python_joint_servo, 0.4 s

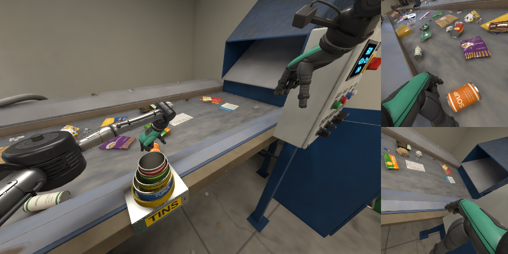R joints 111 56 -68 96 -102 94 -144, 536 -263 390, 0 0 -100, 100 0 0, 96, tips 15 -12 123, 21 106 124, 4 106 125, -13 107 122, -28 104 102. L joints 91 22 -86 59 58 -106 151, 636 223 109, 30 -5 -95, 36 -92 16, 67, tips 15 10 124, 15 -102 125, 6 -44 74, -10 -40 67, -21 -39 60. Torso joints 255. Base. Camera 144 5 503, 87 6 -50, 6 -100 -1
right.servo_j([1.943, 0.984, -1.188, 1.669, -1.775, 1.646, -2.506])
right.gripper.move(0.096)
right.move_thumb(0.015, -0.012, 0.123)
right.move_index(0.021, 0.106, 0.124)
right.move_middle(0.004, 0.106, 0.125)
right.move_ring(-0.013, 0.107, 0.122)
right.move_little(-0.028, 0.104, 0.102)
left.servo_j([1.583, 0.386, -1.500, 1.032, 1.017, -1.851, 2.637])
left.gripper.move(0.067)
left.move_thumb(0.015, 0.010, 0.124)
left.move_index(0.015, -0.102, 0.125)
left.move_middle(0.006, -0.044, 0.074)
left.move_ring(-0.010, -0.040, 0.067)
left.move_little(-0.021, -0.039, 0.060)
torso.move(0.255)
base.move(0.000, 0.000, 0.000)

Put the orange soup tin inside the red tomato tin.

left.servo_j([1.503, 0.380, -1.509, 1.022, 0.981, -1.787, 2.668])
left.gripper.move(0.055)
left.move_thumb(0.015, 0.001, 0.124)
left.move_index(0.014, -0.098, 0.125)
left.move_middle(0.006, -0.043, 0.075)
left.move_ring(-0.010, -0.040, 0.066)
